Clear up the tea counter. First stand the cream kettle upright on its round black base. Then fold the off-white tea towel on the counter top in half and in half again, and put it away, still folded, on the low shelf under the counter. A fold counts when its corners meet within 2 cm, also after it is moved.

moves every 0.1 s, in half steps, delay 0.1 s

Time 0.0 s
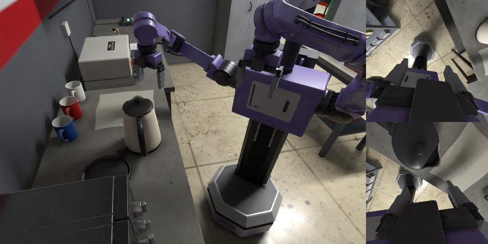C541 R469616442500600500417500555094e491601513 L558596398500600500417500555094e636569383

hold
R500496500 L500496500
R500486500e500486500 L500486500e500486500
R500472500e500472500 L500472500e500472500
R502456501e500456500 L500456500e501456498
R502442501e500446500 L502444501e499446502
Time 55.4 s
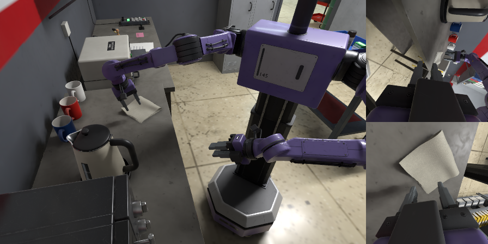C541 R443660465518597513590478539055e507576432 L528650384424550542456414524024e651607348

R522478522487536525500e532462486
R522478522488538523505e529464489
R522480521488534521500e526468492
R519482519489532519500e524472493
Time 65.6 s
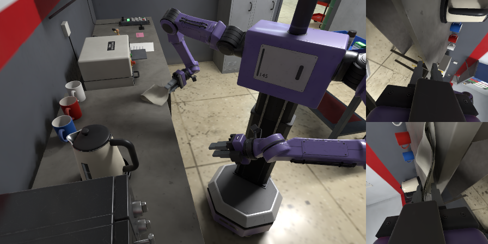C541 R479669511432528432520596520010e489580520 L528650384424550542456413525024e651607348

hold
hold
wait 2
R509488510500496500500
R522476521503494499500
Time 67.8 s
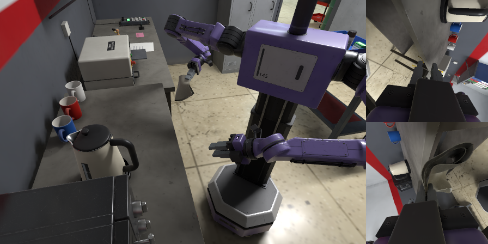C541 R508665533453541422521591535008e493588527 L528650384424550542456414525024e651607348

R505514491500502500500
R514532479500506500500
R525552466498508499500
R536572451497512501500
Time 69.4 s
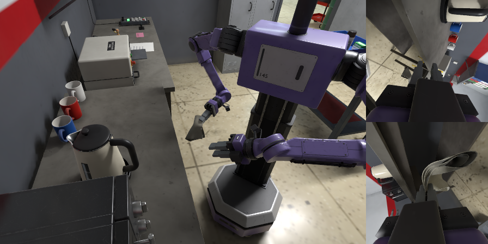C541 R526706483436535432524594526008e527616550 L528650384424550542456413525024e651607348

R455518476e574498526
R456512491497500501500e560494521
R460508501e548494515
R469506504e535496510
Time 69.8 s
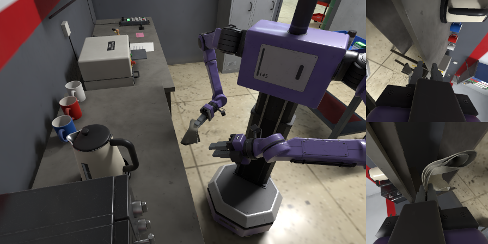C541 R519708481435534432524594525008e538615553 L528650384424550542456413524024e651607348

R481504506e523498506
R490502503
hold
hold
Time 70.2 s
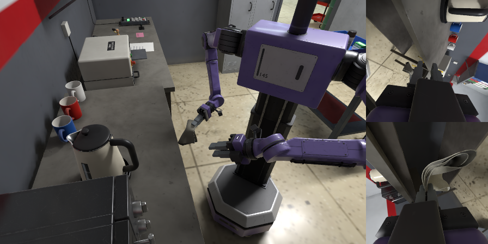C541 R516709481435534432524594525008e540615554 L528650384424550542456413525024e651607348

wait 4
R500500500
R500504500 L500506500
R500512500e500514500 L500514500e500512500
R500522500e500524500 L500524500e500522500
R500532500e499534502 L500532500e500534500
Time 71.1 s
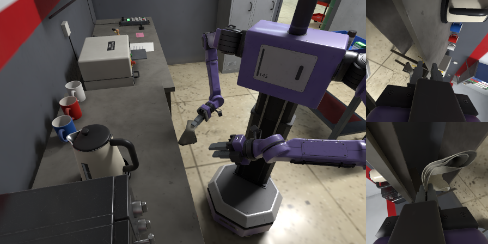C541 R517711481435534432524594525008e541616554 L528652384424550542456414525024e651608348

R500540500e500542500 L500540500e500542500
R500550500e500550500 L500548500e502550501
R500558500e503558499 L500558500e500556500
R500566500e503566497 L500566500e499562502
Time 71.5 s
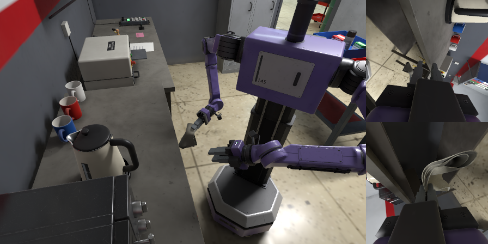C541 R516718481435534432524594525008e541624554 L528660384424550542456414525024e651616348

R500566500e503564497 L500566500e499562502
R500560500e503560499 L500560500e500558500
R500558500e500558500 L500558500e500556500
R500556500e500556500 L502556501e500556500
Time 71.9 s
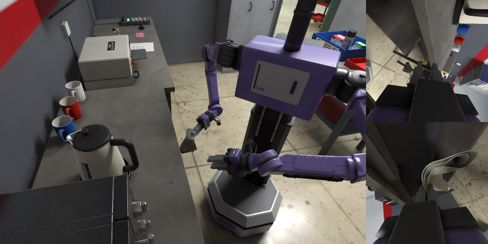C541 R516729481435534432524594525008e541635553 L528670384424550542456413525024e651626348

R500552500e500554500 L500554500e502554501
R500548500e500550500 L500550500e502552501
R500548500e500548500 L500548500e500550500
R500548500e500550500 L500548500e500548500
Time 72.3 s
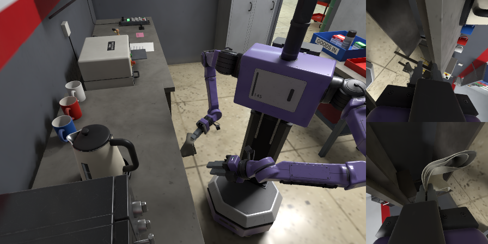C541 R516738481435534432524594525008e541643553 L528679384424550542456413525024e651635349

R500550500e500550500 L500548500e501548498
R500554500e500554500 L500552500e500552500
R500554500e500554500 L500554500e500554500
R500552500e500554500 L500554500e500554500
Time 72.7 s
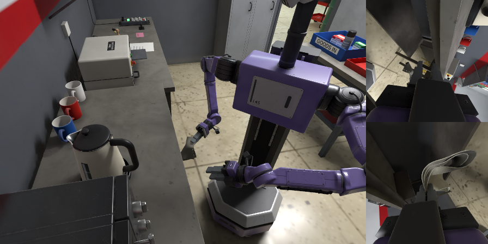C541 R516746481435534432524594525008e541652553 L528687384424550542456414525024e651643349

R500550500e499552502 L500552500e500552500
R500554500e500554500 L500554500e500554500
R500554500e500554500 L500554500e502554501
R500554500e500554500 L500554500e502554501
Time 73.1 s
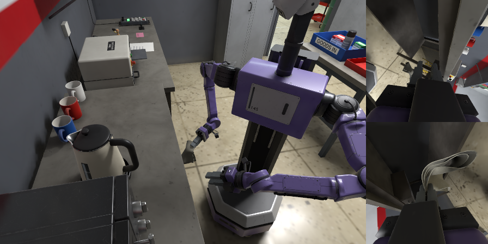C541 R516755481435534432524594525008e541661553 L528696384424550542456413525024e651652348

R500554500e500554500 L500554500e502554501
R500554500e500554500 L500554500e500554500
R500552500e500552500 L500552500e500552500
R502550501e500550500 L500550500e501550498
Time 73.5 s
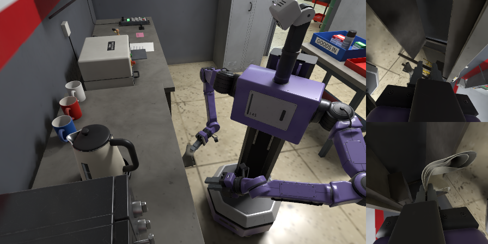C541 R516764481435534432524594525008e541670553 L528705384424550542456413524024e651661349

R502550501e500552500 L500550500e503550499
R500552500e500552500 L502552501e502552501
R500550500e500550500 L502550501e502550501
R500550500e500550500 L500550500e502550501
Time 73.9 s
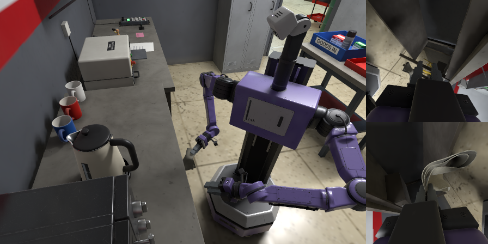C541 R516772481435534432524594525008e541678553 L528714384424550542456414525024e651669349

R500548500e500550500 L500548500e500550500
R500550500e500552500 L500552500e500552500
R500550500e500552500 L500552500e500552500
R500550500e500552500 L501550498e500550500
